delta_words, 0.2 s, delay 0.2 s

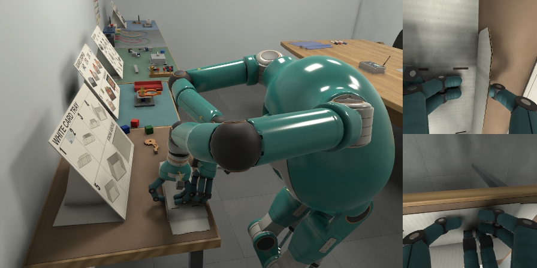R -9 624 758, -31 94 -17, 23 -10 -97, 25, tips 0 -22 130, 12 20 130, -12 21 131. L -86 624 737, -18 98 -2, -96 -19 -20, 25, tips 0 22 129, 12 -21 130, -12 -21 130. Base. Camera 629, 1 47 88, 100 -2 0

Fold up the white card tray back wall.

R left 1 down 9 away 1 tipaway 0 open 12t500494503i500512506m500500500 L left 1 down 9 tipaway 0 close 1t500499500i500500501m500500501 B500500500
